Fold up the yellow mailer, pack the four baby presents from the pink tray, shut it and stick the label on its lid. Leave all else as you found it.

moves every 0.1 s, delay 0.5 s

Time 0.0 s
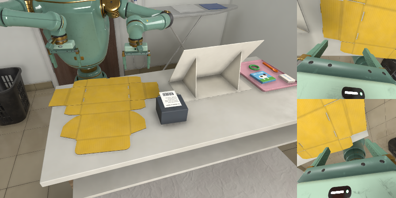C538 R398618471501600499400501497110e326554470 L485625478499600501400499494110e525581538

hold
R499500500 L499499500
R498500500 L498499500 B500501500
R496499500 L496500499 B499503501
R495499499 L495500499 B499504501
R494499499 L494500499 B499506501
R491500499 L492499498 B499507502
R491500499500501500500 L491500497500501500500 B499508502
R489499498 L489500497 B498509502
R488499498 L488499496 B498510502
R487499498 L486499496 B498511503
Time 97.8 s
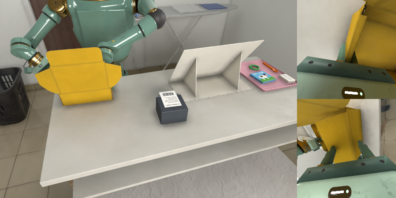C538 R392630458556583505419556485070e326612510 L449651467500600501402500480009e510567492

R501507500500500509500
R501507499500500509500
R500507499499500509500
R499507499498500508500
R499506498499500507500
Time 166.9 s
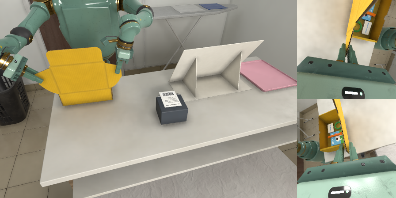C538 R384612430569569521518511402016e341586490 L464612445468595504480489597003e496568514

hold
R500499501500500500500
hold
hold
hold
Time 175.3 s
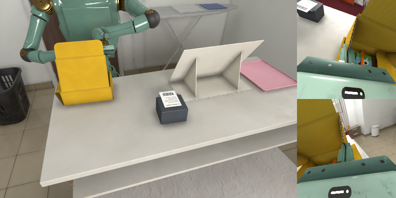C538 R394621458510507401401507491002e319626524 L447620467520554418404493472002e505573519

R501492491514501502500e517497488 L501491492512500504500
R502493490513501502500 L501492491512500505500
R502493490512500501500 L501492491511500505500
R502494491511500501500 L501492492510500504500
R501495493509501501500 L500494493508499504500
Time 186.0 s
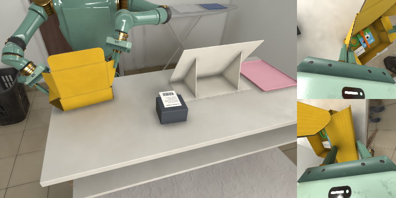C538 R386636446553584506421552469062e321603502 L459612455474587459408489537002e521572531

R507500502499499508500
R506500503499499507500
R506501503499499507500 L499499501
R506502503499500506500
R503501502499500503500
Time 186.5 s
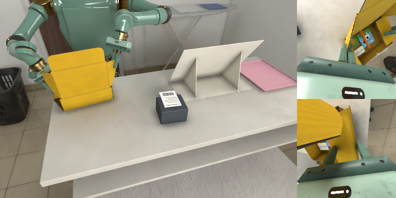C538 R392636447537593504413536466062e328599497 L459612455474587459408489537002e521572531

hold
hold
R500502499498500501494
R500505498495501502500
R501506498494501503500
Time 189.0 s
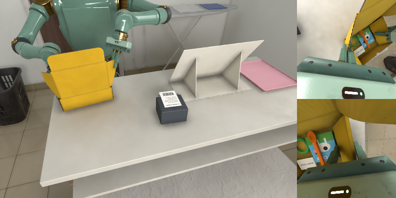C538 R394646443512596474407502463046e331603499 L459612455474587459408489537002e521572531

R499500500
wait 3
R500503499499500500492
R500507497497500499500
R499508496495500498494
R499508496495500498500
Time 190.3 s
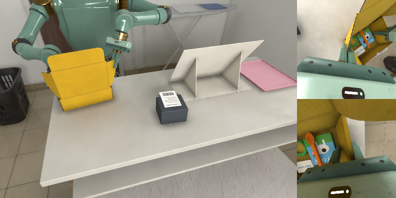C538 R394648442514594470407502463035e330605500 L459612455473587459408489537002e521572531

hold
R498502500500500499494
R496502499
R493503498
R493503498499500500494
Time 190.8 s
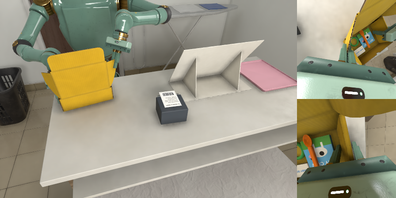C538 R394651440515592465407501463035e329607501 L459612455474587459408489537002e521572531

hold
R497502499500500500494
hold
R498502500499500500494
hold
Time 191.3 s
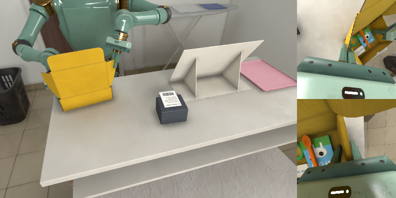C538 R393651440515592465407502463024e328607502 L459612455473587460408489538002e521572531

R499503500499500500494
hold
R499503501499500501496
hold
hold
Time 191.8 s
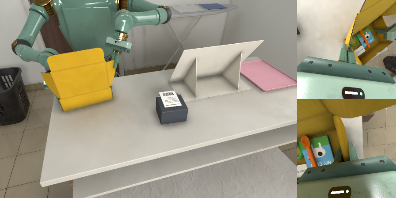C538 R392651440516592465407502463015e328607502 L459612455473587460408489537002e521572531

R500503500500501500500
R500504500500501500497
hold
R501505500
hold
hold
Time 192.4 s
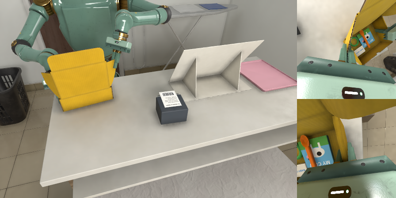C538 R392651440516592465407502462009e327607502 L459612455473587459408489537002e521572531

R500505501499501500504
hold
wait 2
R501504500
hold
hold
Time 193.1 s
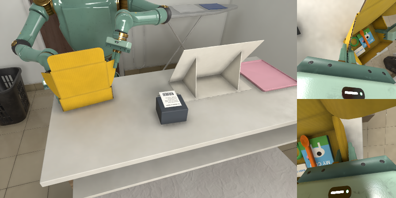C538 R392651440516592465407502463013e327607502 L459612455473587459408489537002e521572531

R500505501
R500507501
hold
R500508501
hold
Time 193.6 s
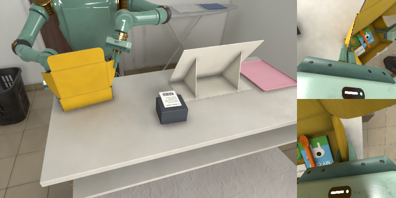C538 R392651440516592465407502463013e328607502 L459612455474587459408489537002e521572531

hold
hold
hold
R499508500498500501515
R499508499497500502500
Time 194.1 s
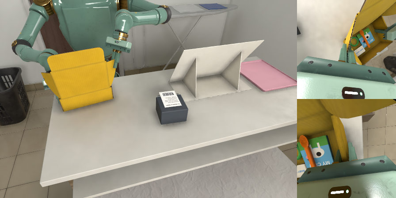C538 R392652440516593465407502463013e328607502 L459612455473587459408489537002e521572531

R498508498496500503500
R498508498495500504500
R498508498495500504500
R499509498495500503500
R499510498495500503500
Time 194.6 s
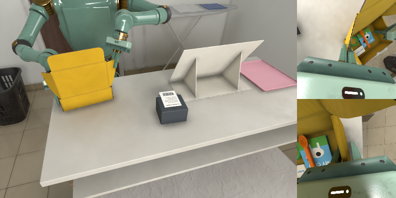C538 R392652440514593465407500463028e328607502 L459612455473587459408489537002e521572531

R499510498496500503500
hold
hold
R501508499
R501506500499501499500
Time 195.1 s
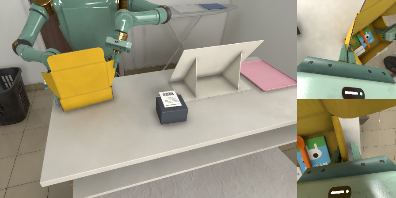C538 R391651439508591460408492463028e329607502 L459612455474587459408489537002e521572531

R501502501500501498500
R501499501500501498500
R501497501500500498500
R501495501500500498500
hold
hold
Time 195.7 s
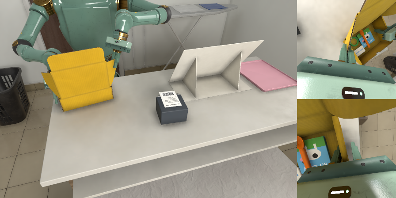C538 R391651439508591460407492463028e329607501 L459612455473587460408489537002e521572531

hold
R498489505
R497479509
R498474511
R500472512500500499500
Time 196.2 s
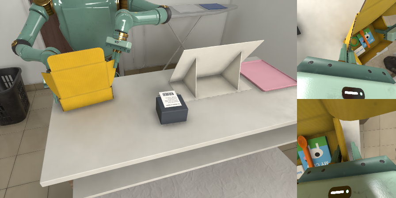C538 R391650439510591461407495463028e328606501 L459612455474587459408489537002e521572531

R501467513501500497500
R503464515501500495500
R508473517500500494500
R515484517498500493500
R529492518497500493500
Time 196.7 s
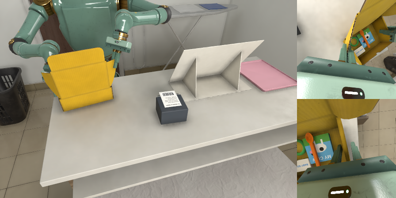C538 R390641443511591460407495463028e325604501 L459612455474587459408489537002e521572531

R542495520496500493500
R549496520495501492500
R551498519495501492500
R546499517496500494500
R540499515497500495500
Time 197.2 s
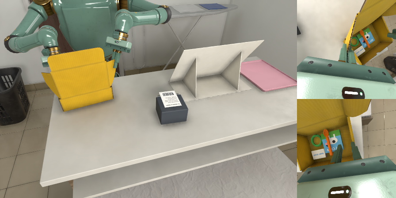C538 R398627452522588458407505463028e323601500 L459612455474587459408489537002e521572531

R536500514497500496500
R534502513497500496500
R531504511498500496500
R528504509499500497500
R526504509498500497500
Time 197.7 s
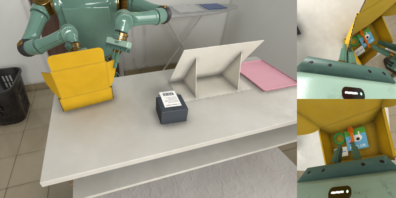C538 R423626462531582451408514464028e340606499 L459612455474587459408489537002e521572531

R523504509498500497500
R513502506
hold
R500499501
hold
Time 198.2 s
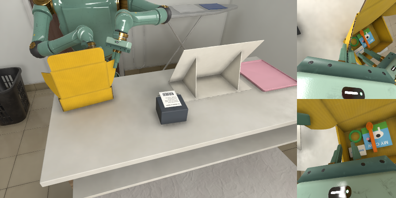C538 R441629468536578448409518463028e354609501 L459612455474587459408489537002e521572531

R500500500500500500472
R501501500
R502503500
R503505500
R502506499
R501505500
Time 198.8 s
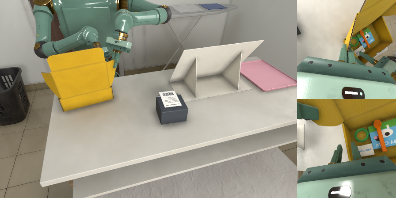C538 R444629469537577448409519463025e356609502 L459612455474587459408489537002e521572531

R500505500
R499505501
R499506501
R499507501
R499508501 L499497501500501499500
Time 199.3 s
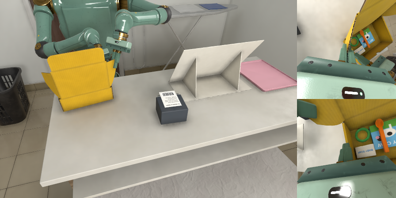C538 R445632468537577448409519463000e357610502 L459612455474587459408489537002e521572531

hold
hold
R500509501 L500498500
R500510501 L500499500
R500511501
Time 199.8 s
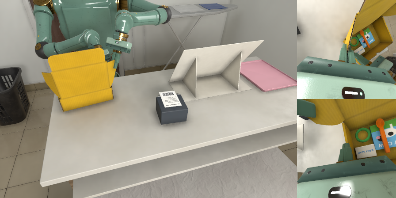C538 R445632468538576447409519463000e357611503 L459612455474587459408489537002e521573531

hold
R499511501
hold
R499508501
R499504500
R498500501
R497495501
R496491501
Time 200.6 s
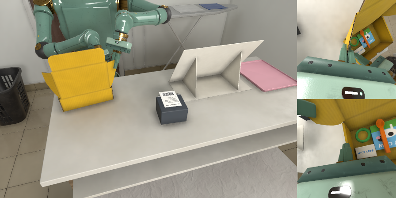C538 R445632468538575446409519463000e356611503 L459612455474587459408489537002e521573531

R496490501
R498494501 L500500501
hold
hold
hold
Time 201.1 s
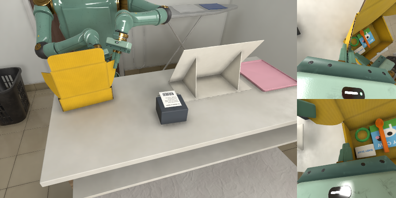C538 R444631469537577448409519463000e356610502 L459612455474587459408490537002e521572531

R491493499500498500530
R483487496499496500500
R480485494499494500500
R481486494499494501500
R481485494499494501500
R480484494500493501500
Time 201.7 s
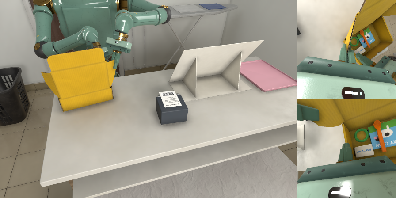C538 R444629469537577448409519463000e356610502 L459612455473587459408490537002e521573531

R478483492500493501500
R477483491499493500500
R475483490499492500500
R473483489499491501500
R471482487499491501500
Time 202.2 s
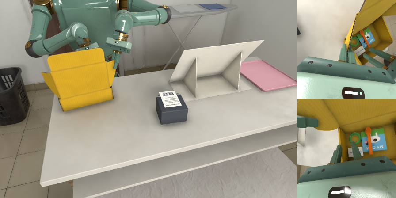C538 R433621465542576451414517452030e343606499 L459612455473587459408490537002e521573531

R469482486499491501500
R467483485499491501500
R465484484499491501500
R462485481499491501500
R461486479499492500500
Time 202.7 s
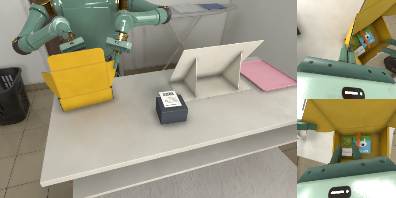C538 R419611459549576457422515439030e328600498 L459612455473587459408490537002e521573531

R462487479499492500500
R465489479499492501500
R472491480499492501500
R478493480499492501500
R485498479499492501500
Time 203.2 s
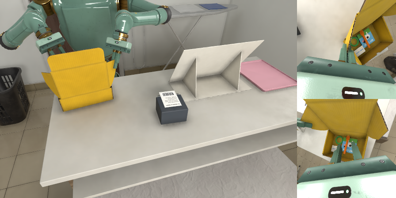C538 R399602449555576464434513426030e313594500 L459612455473587459408490537002e521573531

R492503479499493501500
R500511482499495501500
R506516486499497501500
R512519491
R515519494499500500500
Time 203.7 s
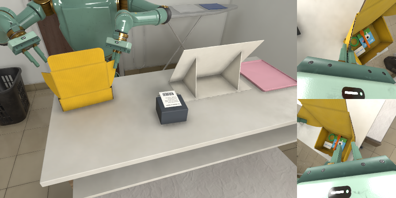C538 R383597437559576472446511416030e311589500 L459612455474587459408490537002e521573531

R515519496
R513516496500500500500
R509509498
hold
hold
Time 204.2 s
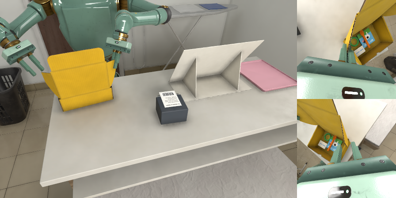C538 R385605429560576476453510412030e318592498 L459612455474587459408490537002e521573531

hold
R500499500500500500470
hold
hold
hold
